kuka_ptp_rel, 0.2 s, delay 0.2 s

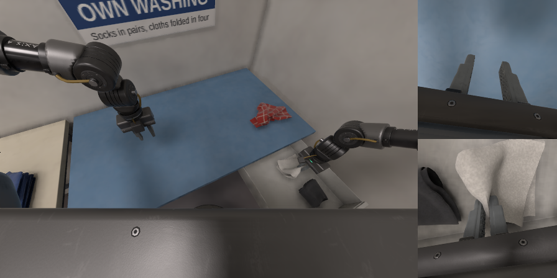R joints 84 65 -127 105 -49 -12 -169, 381 -470 741, 0 0 -100, 90 43 0, 9. L joints 109 37 -115 125 -70 5 18, 438 252 947, 0 0 -100, 39 -92 0, 37. Torso joints 732. Base. Head 0 57. Camera 120 0 1414, 54 0 -84, 0 -100 0

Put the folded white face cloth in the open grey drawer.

R: PTP_REL {A1 -1.46, A2 -0.20, A3 -0.13, A4 -0.84, A5 1.45, A6 -0.17, A7 -0.47}
R: GRIP(24.7)
